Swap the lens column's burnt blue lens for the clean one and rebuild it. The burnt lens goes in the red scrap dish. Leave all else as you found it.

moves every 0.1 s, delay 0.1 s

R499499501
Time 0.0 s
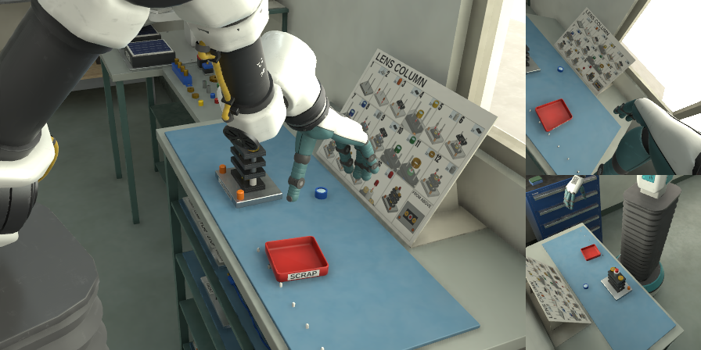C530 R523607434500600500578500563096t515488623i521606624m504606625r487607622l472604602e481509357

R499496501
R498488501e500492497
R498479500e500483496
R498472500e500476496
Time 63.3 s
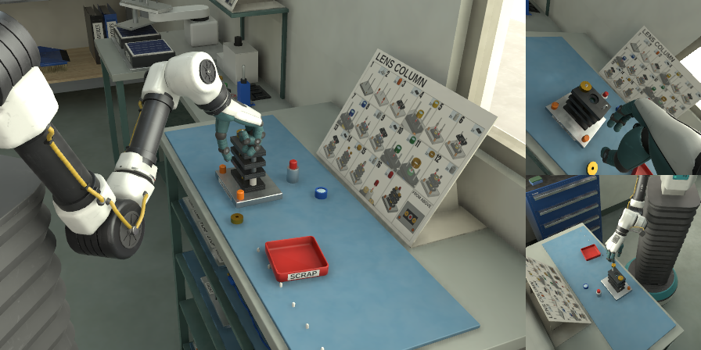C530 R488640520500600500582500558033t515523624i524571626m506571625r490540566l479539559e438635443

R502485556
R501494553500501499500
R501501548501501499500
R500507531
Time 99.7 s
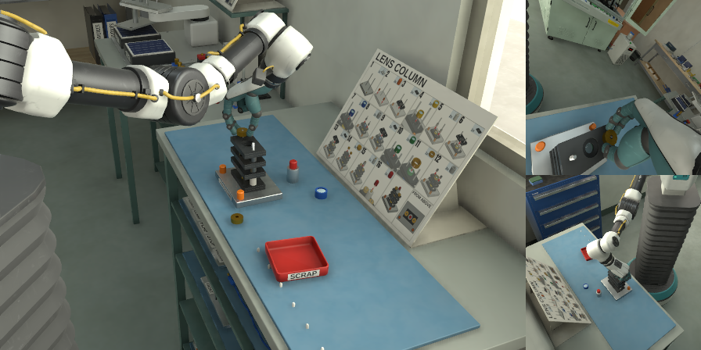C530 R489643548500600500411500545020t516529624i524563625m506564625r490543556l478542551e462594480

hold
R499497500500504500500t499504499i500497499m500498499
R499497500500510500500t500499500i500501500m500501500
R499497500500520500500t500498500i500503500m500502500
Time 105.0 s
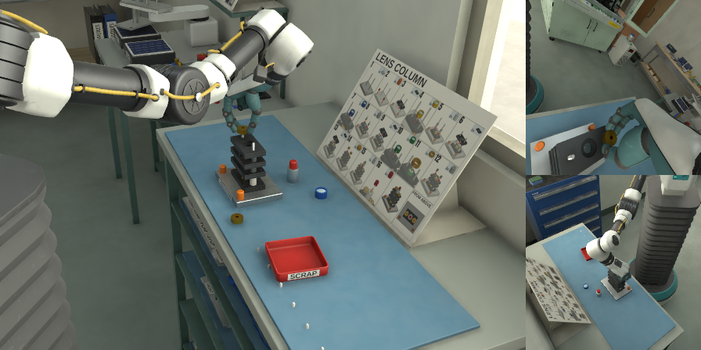C530 R489641548500600500411500545020t515528624i524562625m506563625r490543556l478542551e462594480

R496483508500509500500
R493489515499514500500t499509498i499496499m500496499
R490496520499518500500t499507498i499497499m500497499
R490502523500520500500
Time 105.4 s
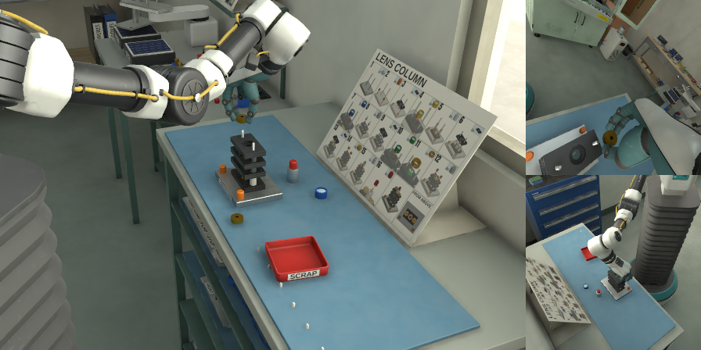C530 R489637552500600500416500554020t514528624i524562625m506564625r490543556l478542551e462594480

R490506523500520500500t500507498m500496499
R491509522501520500500t501508498i499496499
R492512520501520500500t501510498m500495498
R493515518501520499500t501511497i499495499m500494498
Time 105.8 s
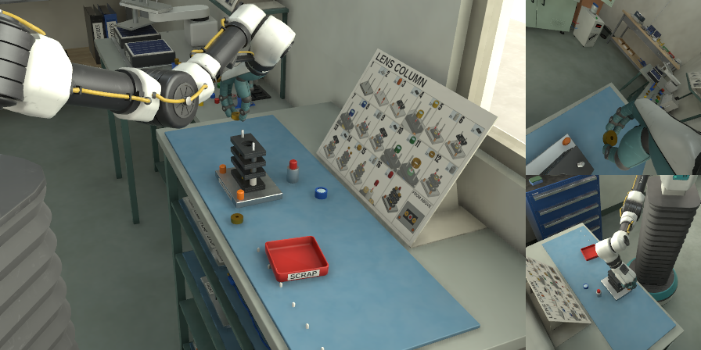C530 R485640562499600500436500577020t514528624i524562625m506564626r490543556l478542551e457596482

R493517517500520499500
R493519515500520499500
R494521513500520500500
R495523510500520500500
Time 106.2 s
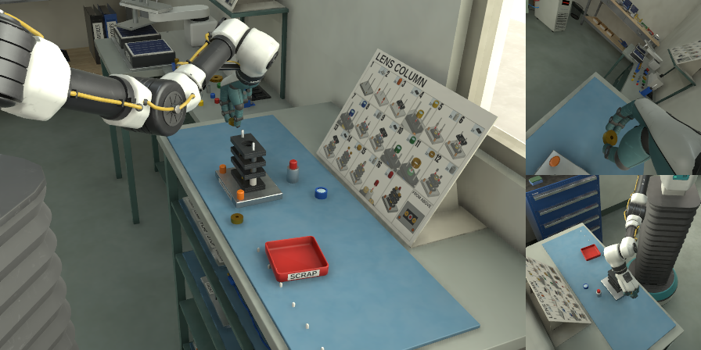C530 R483648569500600500460500592020t514529624i524563625m507564626r490543556l478542551e452600482

R495523508501520499500
R496524506501521499500
R496524505500520499500t502510498
R497525503500520500500
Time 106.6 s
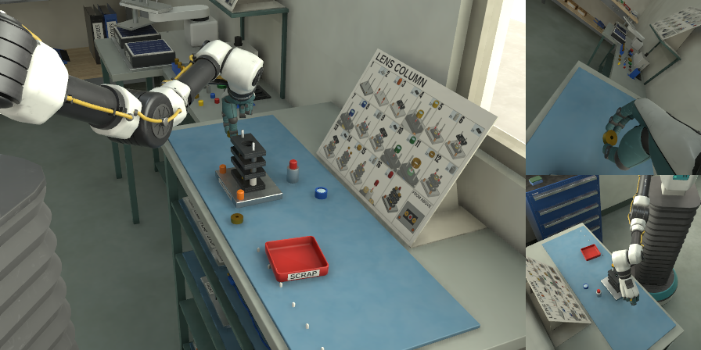C530 R482658573500600500487500599020t514529624i524563625m507564626r490543556l478542551e446606482

R497525502500519500500
R498524500500516499500
R498521500500512499500
R499516499
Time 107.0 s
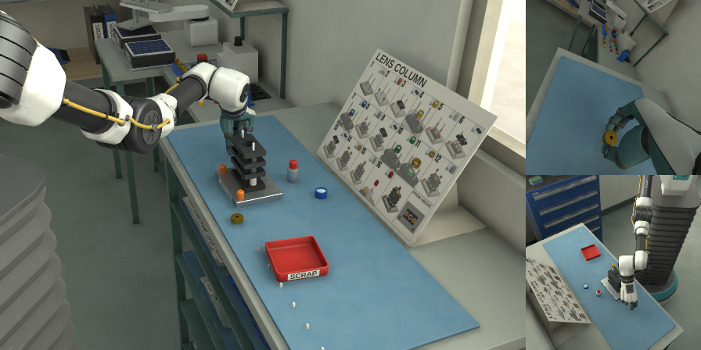C530 R481668574500600500511500599020t515528624i524563625m507564626r490543556l478542551e441608481

R499509499t500507498i500496499m500496498
R499503499t500502500i500499500m500499500
Rt500499500i500501500m500501500
R499498499t500497500i499504500m500503500
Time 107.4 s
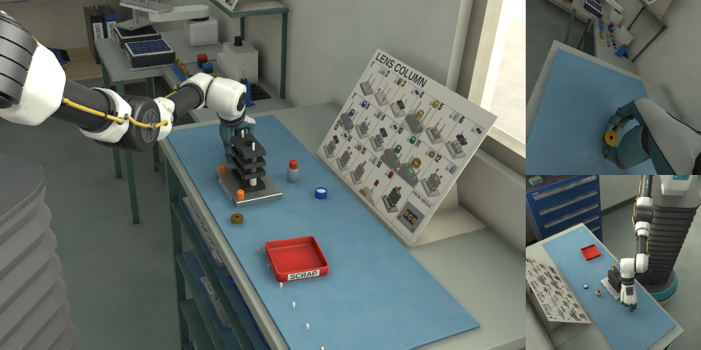C530 R481672574500600500515500599021t515527624i524563626m507564626r490543556l478542551e441608482

R499498499500501500500t500495500i500505500m500505500
Rt500493500i500509500m500509500r500500503l501498502
Rt500496500i500506500m500506500r500499504l501497503
Rt500499500r500498507l500499504
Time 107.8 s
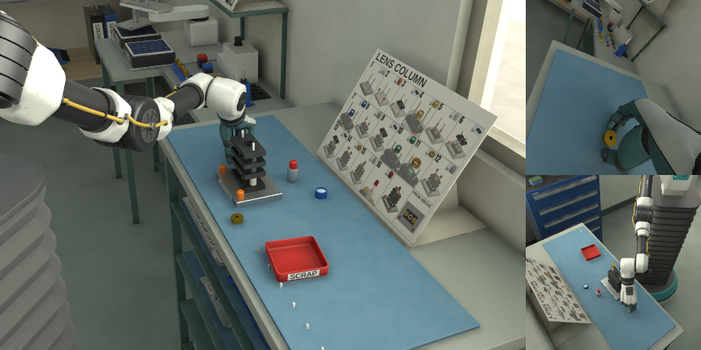C530 R482672574500600500515500599034t515521624i524570626m507571626r490542557l478541552e441608482

Rr500499504l500499503
Rr500500504
Rr500500502l501500502
Rr500500502l501500502
Rr500500502
Rl500500502
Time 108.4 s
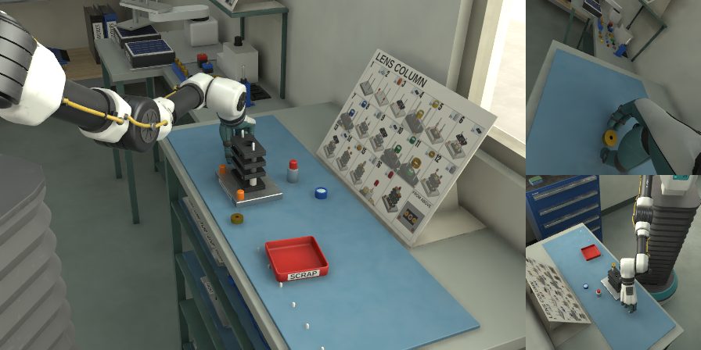C530 R482672574500600500515500599036t515522624i523572626m507572626r490541564l479539557e440608482

R499494499t500488500i500512500m500511500r500499501
R499487499r500499501l500500502
R499477498500504499500
R499468497500511499500
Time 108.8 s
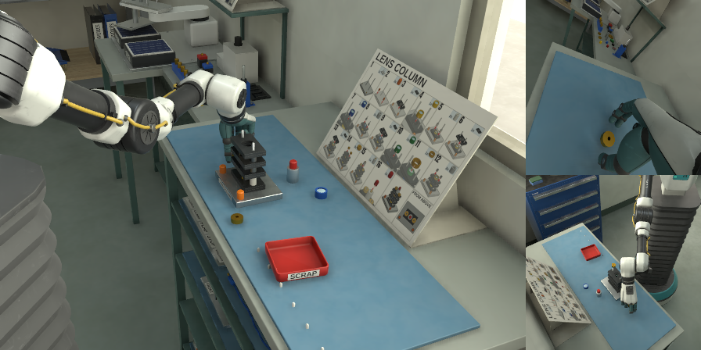C530 R482670574500600500516500599055t515512625i524582626m507582626r490540566l478539559e440609482

R499464495500517500500
R500461493500520500500
R502464489500521500500
R504465485500521500500
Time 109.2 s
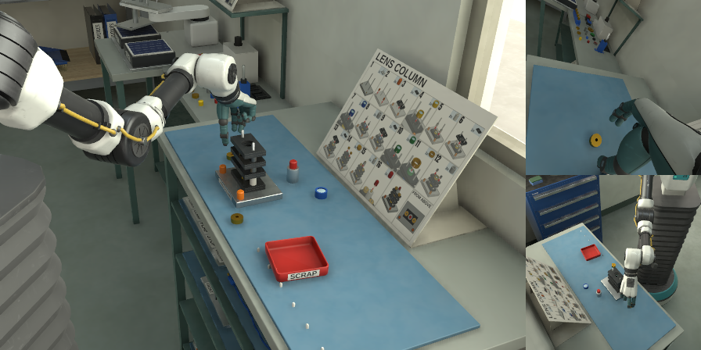C530 R482656572500600500538500592059t515510624i524584626m507583626r490540566l478539560e437613479

R505468481500520500500
R506470477500520500500
R507474473499520500500
R509477471499521500500
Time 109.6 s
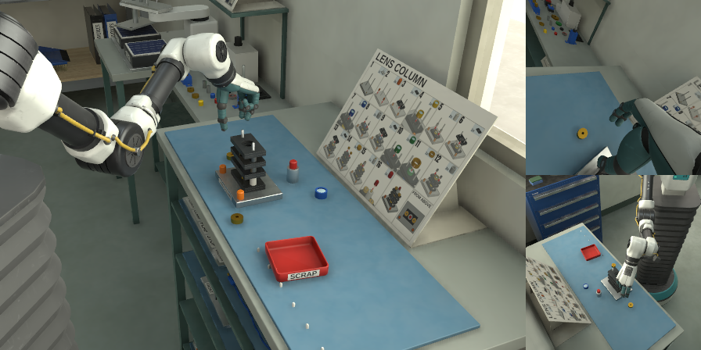C530 R484645565500600501560499580059t515510624i524584626m507583626r490540566l478539560e434617476

R510481469499521500500
R510485467499521500500
R510490465499520500500
R511494465499520500500
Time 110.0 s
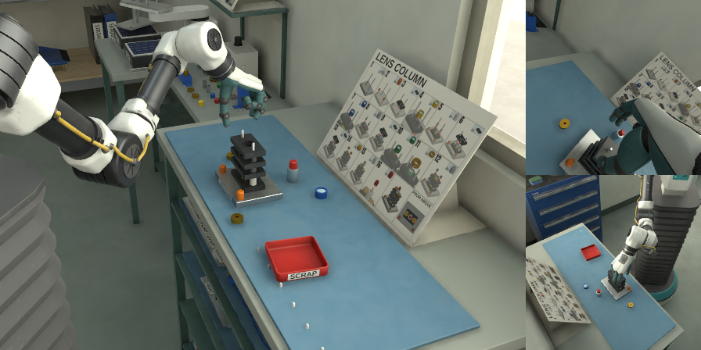C530 R489637552500600501582500557059t515510624i524584626m507583626r490540566l478539560e434620473

R509499469499517500500
R506504479499512500500
R503506488499507500500
hold
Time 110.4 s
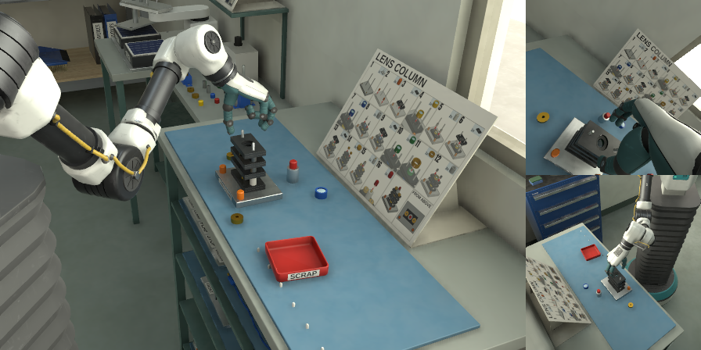C530 R492638541500600500592500538059t515510624i524584626m507583626r490540566l478539560e435624468

hold
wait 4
R498499500
hold
hold
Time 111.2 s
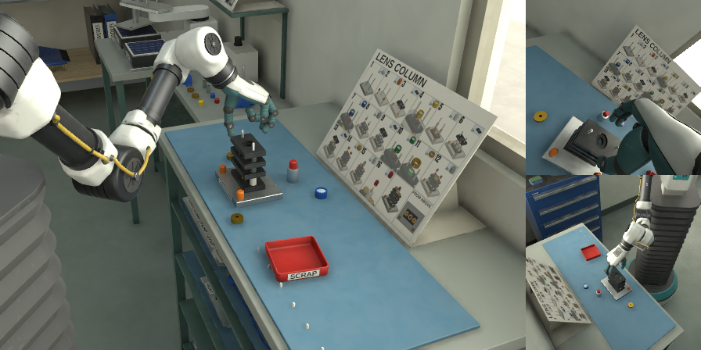C530 R493639541500600500593500537059t515510624i524584626m507583626r490540566l478539560e435624468

R499498500
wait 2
R499503499
R499508498
R499514498
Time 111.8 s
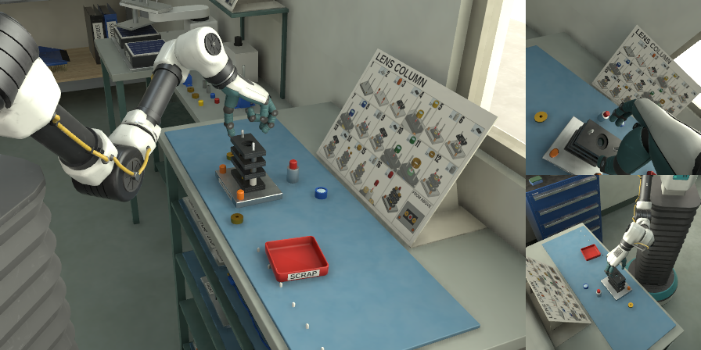C530 R493639541500600500593500537059t515510624i524584626m507583626r490540566l478539560e435624468

R499516499t500506500i500495500m500495500
R498514500
R498510500i500495500m500495500
R498505499t500504500i500495500m500494500
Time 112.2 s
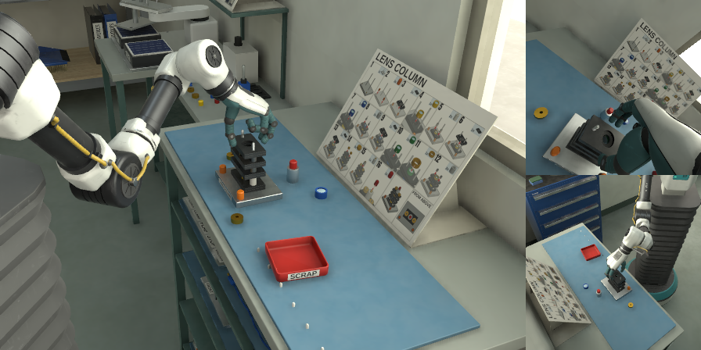C530 R493645541500600499593500537054t515512625i524581626m507581626r490540566l478539560e434626466

R499501499t500504500i500495500m500494500
Rt500499500i500498500m500499500
Rt500507499i500497499m499497498r500500499l501500499
Rt501516498i499494499m499494498r500500497l501500497
Rt501522496i499491498m499490497
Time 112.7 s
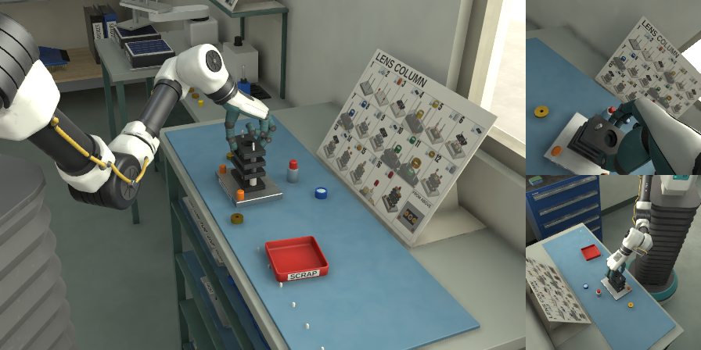C530 R493647541500600500593500537047t515514625i524577626m507577626r490540566l479539560e434626465

Rr500500497l501500497
Rt501521496i499489499m500489498r500500497l501500497
R499497499
R499495499r500500497l500500498
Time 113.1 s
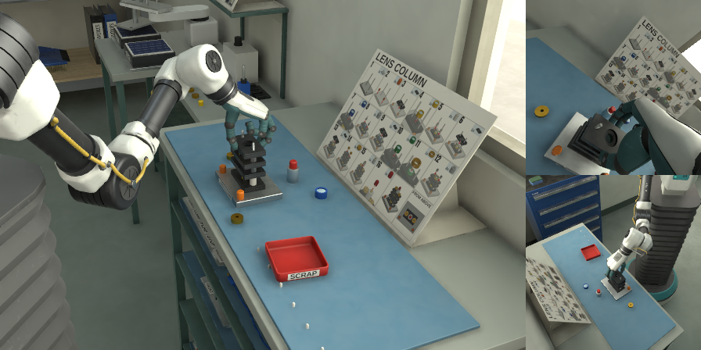C530 R493648541500600500593500537045t515517624i523577625m506577625r490540562l479539556e434626465

R499492499m500489497r500501497l500500498
R499488500
R498483499r500501498l500501498
R498479499
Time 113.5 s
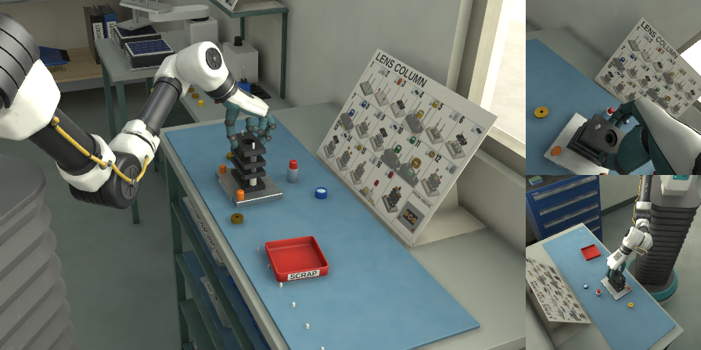C530 R493646541500600500593500537045t515516624i523576626m507576626r490540559l479539553e434626465

R498479499r500501498
R499483500
R499490500l500501499
Rr499501499
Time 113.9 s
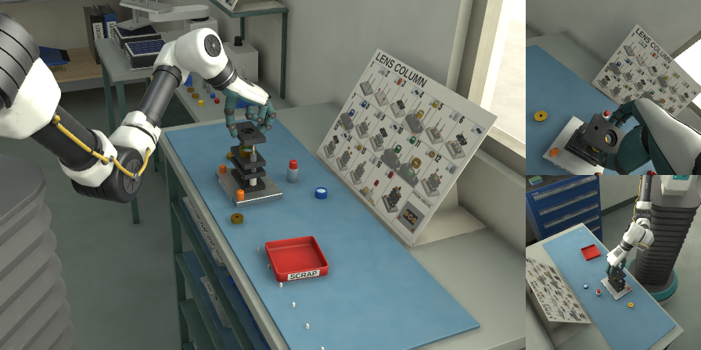C530 R493639541500600500593500537045t515516624i523576626m507576625r490541557l479540552e435624468

hold
hold
R499493497
R501488493
R506484482
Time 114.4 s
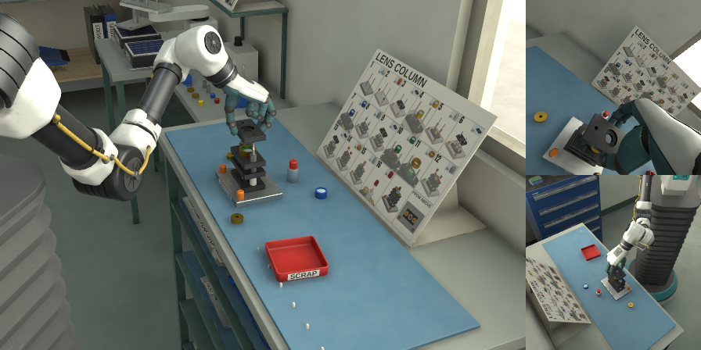C530 R493638541500600500593500537045t515516624i523576626m507576625r490542556l478541551e435624468

R511486469
R517493458
R519503453
R518513454
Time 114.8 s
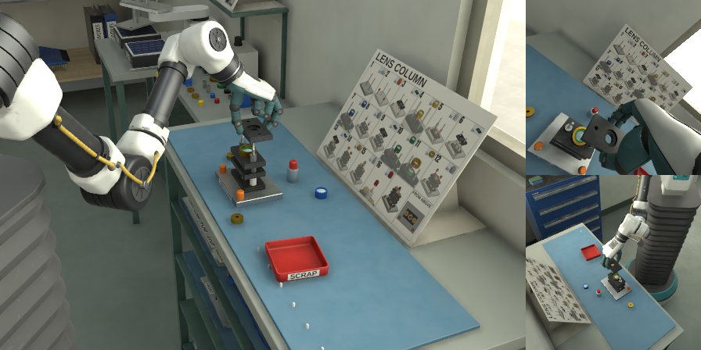C530 R497634530500600500593500537045t515516624i523576626m507576625r490542556l478541551e441627461

R516521458500500500500
R513528465
R510533471
R507539478
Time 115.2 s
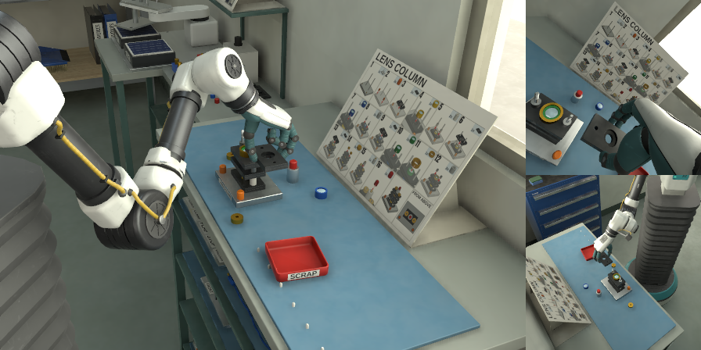C530 R504642513500600500593500537045t515516624i523576626m507576625r490542556l478541551e450632440

R505544484
R503544491
R501540496
R499534499
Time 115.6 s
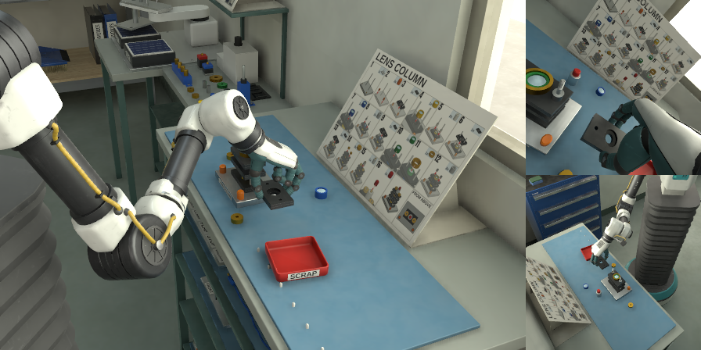C530 R507659506500600500593500537045t515516624i523576626m507576625r490542556l478541551e450634428

R498526500
R498517500
R499510500t501516497i500492498m500492498r500501500l500501500
R500504499t500505500i500497500m500497500l500501500
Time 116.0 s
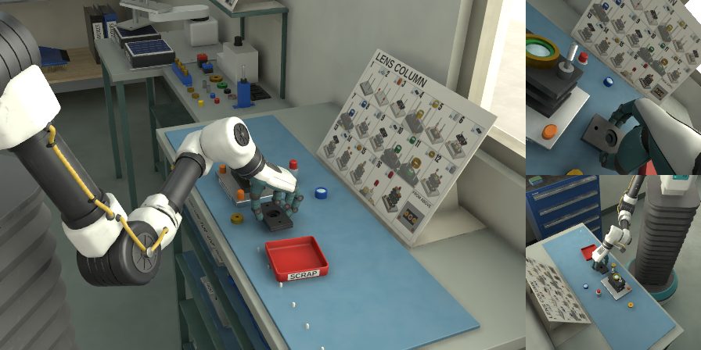C530 R507671506500600500593500537045t515516624i523576626m507576625r490542556l478541551e447636426

Rt500499500i500501500m500501500r500499500l500499500
R499498500t500497500i499504500m500503500r500499500l500499500
Rt500496500i500505500m500505500
Rt500492500i500509500m500508500r500500503l501499504
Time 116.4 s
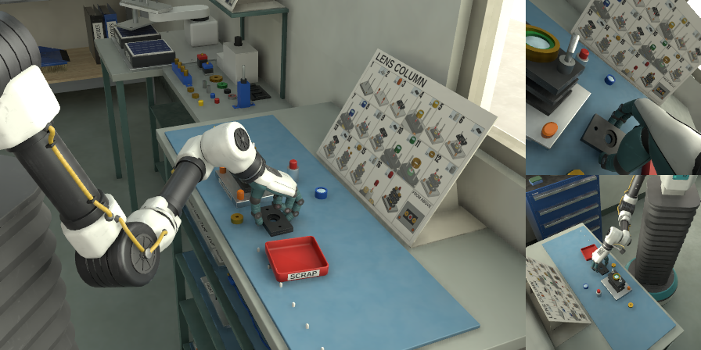C530 R507673506500600500593500537049t515514625i523578626m507578626r490542556l478541551e446636426

Rt500495500i500506500r500499504l501499503
Rr500499507l500500504
Rm500501500l501499504
Rr500500504l501499504
